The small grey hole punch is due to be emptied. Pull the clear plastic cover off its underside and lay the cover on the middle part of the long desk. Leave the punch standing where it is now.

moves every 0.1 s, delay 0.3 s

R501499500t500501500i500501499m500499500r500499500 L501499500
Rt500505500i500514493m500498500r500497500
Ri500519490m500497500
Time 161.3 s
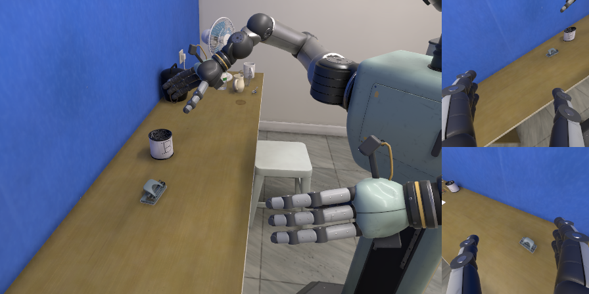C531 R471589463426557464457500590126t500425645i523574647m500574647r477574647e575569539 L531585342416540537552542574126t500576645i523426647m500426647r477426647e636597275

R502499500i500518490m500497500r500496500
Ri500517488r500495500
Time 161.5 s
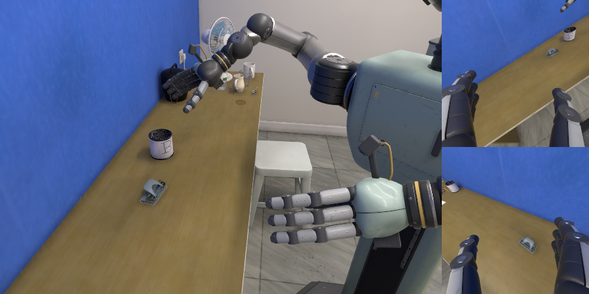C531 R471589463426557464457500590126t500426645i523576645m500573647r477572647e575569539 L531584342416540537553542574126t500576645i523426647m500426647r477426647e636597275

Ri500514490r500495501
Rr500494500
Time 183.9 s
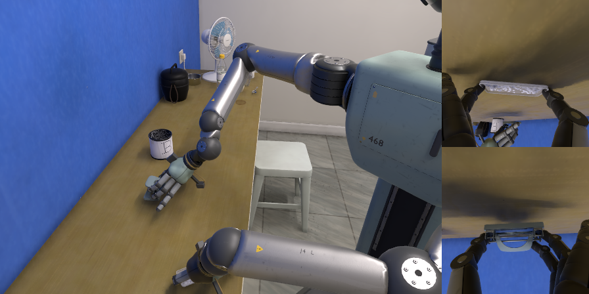C531 R449668463428569512484501401089t500444649i523604628m500551648r477534648e521575518 L488678386477585548411501455100t500557645i523397629m500439647r477397629e573604325

R502511500 L502501500
R502505499
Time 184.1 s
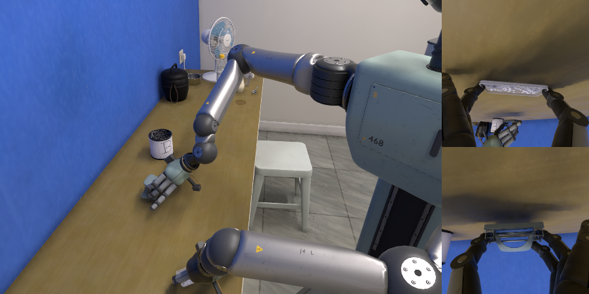C531 R447672466430568520474501404089t500444649i523604628m500551648r477534648e517575515 L488678386476585548411501455100t500557645i523397629m500439647r477397629e573604324

R502502499
hold
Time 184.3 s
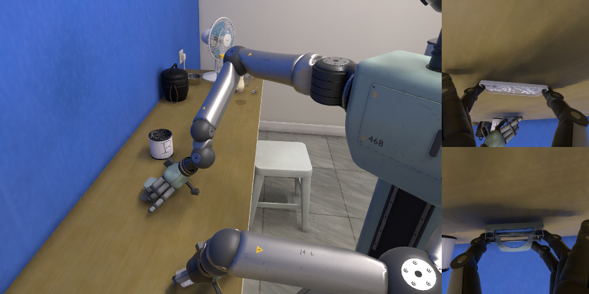C531 R447675467430569520473501404089t500444649i523604628m500551648r477534648e515576514 L488678386476584548411501455100t500557645i523397629m500439647r477397629e573604324

hold
Rt500496501m500510500r500517500
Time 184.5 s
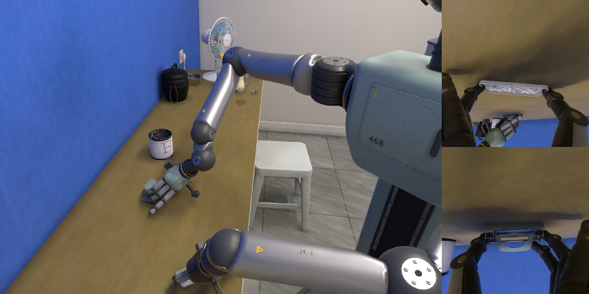C531 R447676466430568520473501404089t500444649i523604628m500551648r477534648e515576513 L488678386476584548411501455100t500557645i523397629m500439647r477397629e573604324

Rt500501502m500512499r500520500
Rt500505503m500514498r500520499
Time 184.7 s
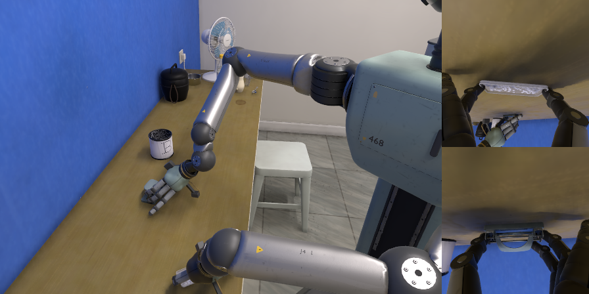C531 R448676466430568520473501404089t500444649i523604628m500551648r477534648e515576513 L488678386476584548411501455100t500557645i523397629m500439647r477397629e573604325

Rt500500502m500511499r500518498
Rt500494499m500504500r500507498
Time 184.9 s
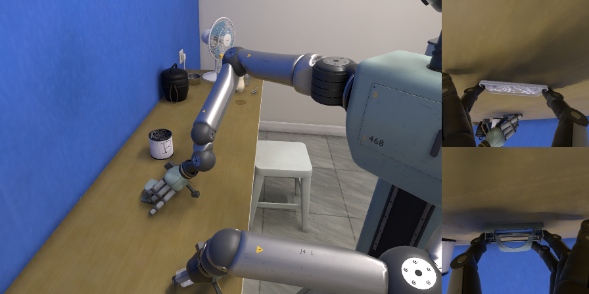C531 R448676466430569520473501404096t500443650i523604628m500557648r477544649e515576513 L488678386476584548411501455100t500557645i523397629m500439647r477397629e573604325

Rt500488497m500499501r500497500
Rt500488496m500496501r500491501
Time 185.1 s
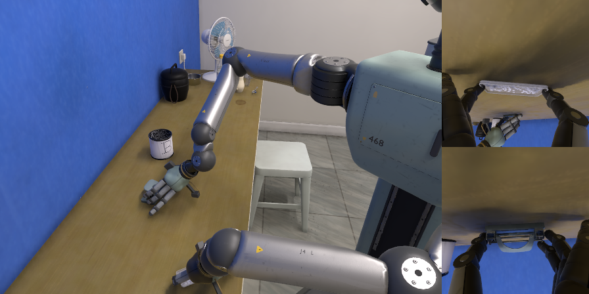C531 R448676466430569520473501404102t500445651i523604628m500564647r477555648e515576513 L488678386476584548411501455100t500557645i523397629m500439647r477397629e573604325

Rm500498500r500492500
Rt500494497
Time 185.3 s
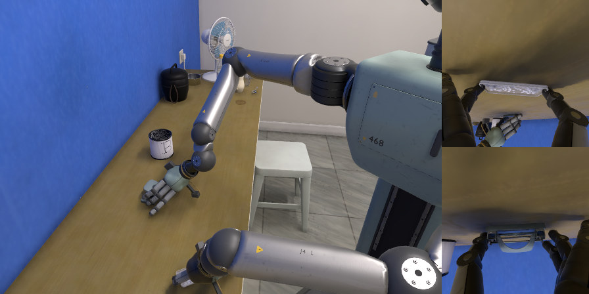C531 R448676466430569520473501404106t500442651i523604628m500566647r477558647e515576513 L488678386476584548411501455100t500557645i523397629m500439647r477397629e573604325

Rr500497499
Rr500497499
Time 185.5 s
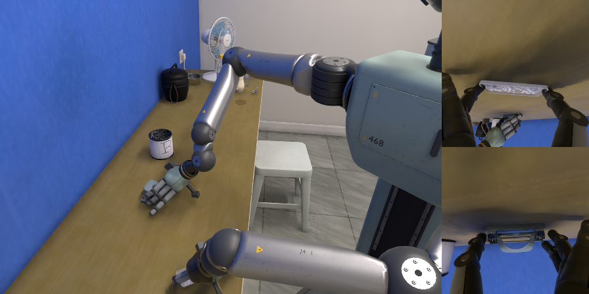C531 R448676466430569520473501404112t500434648i523604628m500564647r477551648e515576513 L488678386476584548411501455100t500557645i523397629m500439647r477397629e573604324

Rt500499499r500497498
R501499500
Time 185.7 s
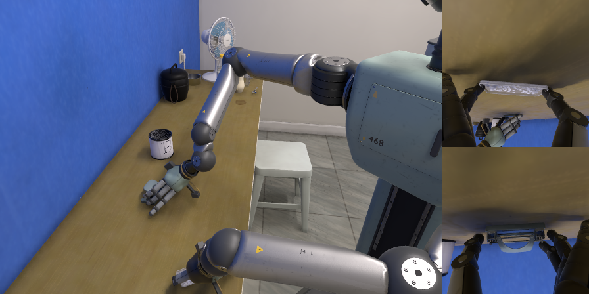C531 R448676466430569520473501404114t500432647i523604628m500563647r477550647e515576513 L488678386476584548411501455100t500557645i523397629m500439647r477397629e573604324

Rr500500499 Lt500500501m500496501
Rr500503501 Lt500497503m500498501
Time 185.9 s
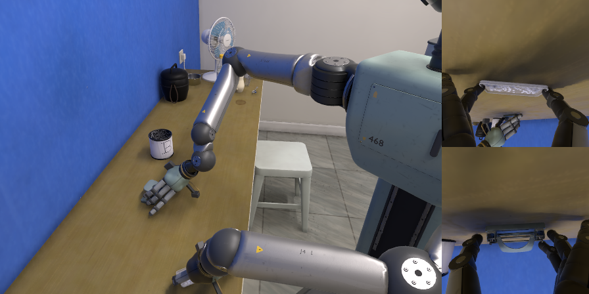C531 R448676466430569520473501404115t500431646i523604628m500564647r477547647e515576513 L488678386476584548411501455100t500557645i523397629m500439647r477397629e573604324

Rr500504502 Lt500491504m500500502
Rr500502502 Lt500488505m500500502
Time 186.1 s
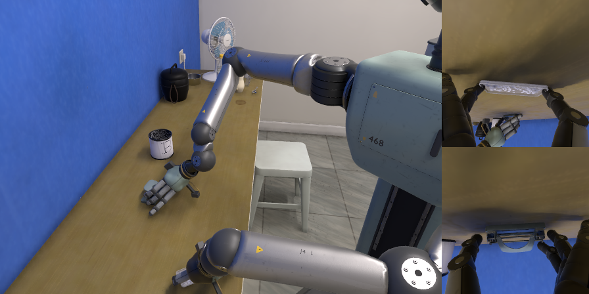C531 R448676466430569520473501404115t500431646i523604628m500564647r477547646e515576513 L488678386476584548411501455100t500557645i523397629m500439647r477397629e573604324

Rr500502502 Lm500499501
Rr500500501 Lt500492503m500497500
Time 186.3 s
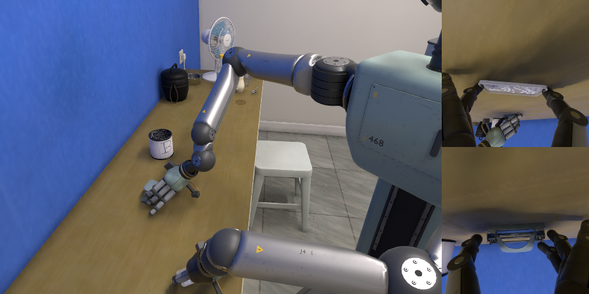C531 R448676466430569520473501404115t500431646i523604628m500564647r477548646e515576513 L488678386476585548411500455104t500557646i523397629m500435648r477397629e573604324

Rr500499500 Lt500499502m500495499
Rr500498499 Lt500507499m500494498
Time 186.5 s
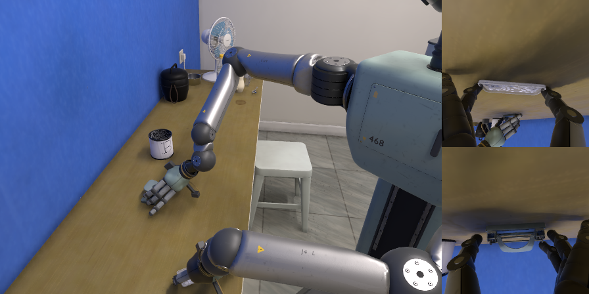C531 R448676466430569520473501404115t500431646i523604628m500564647r477550647e515576513 L487678385475585547411499454104t500555648i523397629m500433648r477397629e573604324

Rt500499500 Lt500516496m500497498
Rr500499499 Lt500525491m500501499
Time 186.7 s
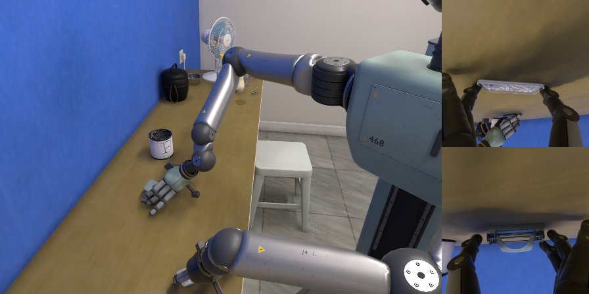C531 R448676466430569520473501404115t500431646i523604628m500564647r477551648e515576513 L487678385475584547411499454105t500554650i523397629m500431648r477397629e574604324

Rr500499498 L501503499t500529488m500503500
Lt500527487
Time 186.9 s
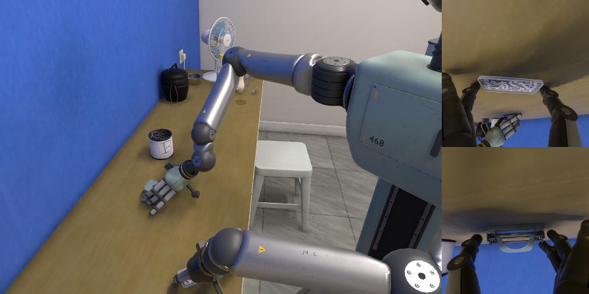C531 R448676466430569520473501404115t500431646i523604628m500564647r477549647e515576513 L488678386475584547411499455113t500558649i523397629m500428647r477397629e574604324

Rr500499498 Lt500508496m500504502
R502497500 Lt500493504m500507503
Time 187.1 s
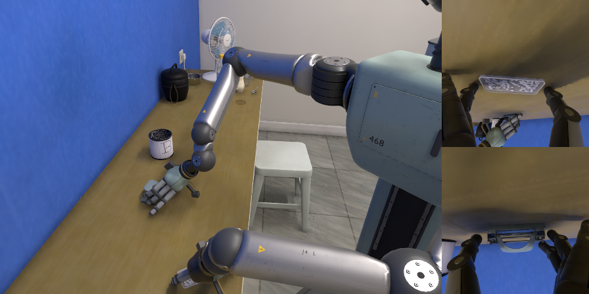C531 R448676466430569520473501404116t500430646i523604628m500564647r477549647e515576513 L488678386476585548411500455124t500570646i523397629m500428646r477397629e573604324

R504494499r500501501 L502495499t500486507m500508504
R507488498r500502502 L503490497t500488506m500510503
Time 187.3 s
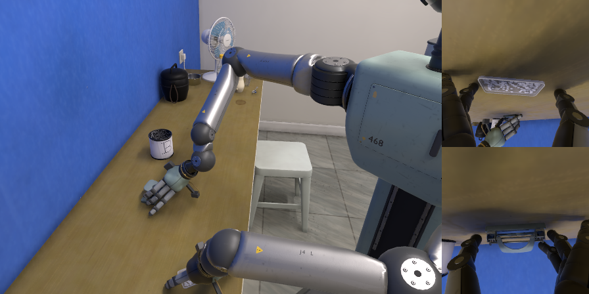C531 R447676466430569520473501404116t500430646i523604628m500564647r477548646e515576513 L488679386477585548411501455126t500585639i523397629m500428646r477397629e573604325

R512478497r500501502 L504483495m500503501
R516468496 L505477493m500496498
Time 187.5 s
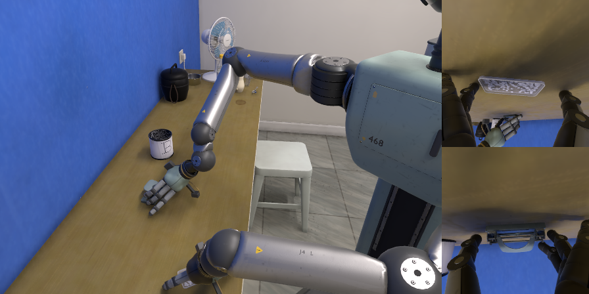C531 R448676466430569520473501404116t500430646i523604628m500564647r477548645e516576514 L488678386477585548411501455126t500581641i523397629m500430647r477397629e573603324

R520459494t500500499r500499500 L506470492t500499500m500493497
R521455493501501500500 L507463490
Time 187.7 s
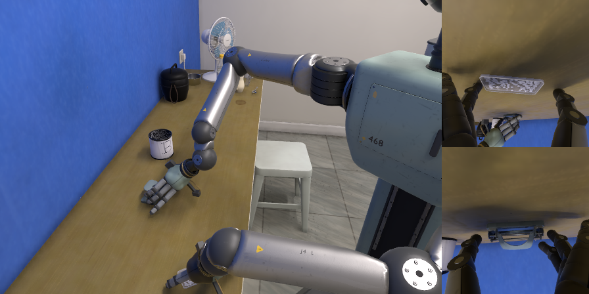C531 R449673466430569520474501404116t500430646i523604628m500564647r477550646e517575515 L488676385477585548411501455120t500574644i523397629m500436650r477397629e574603322

R518460495 L507460489
R512471497t500499500 L506462489m500498499
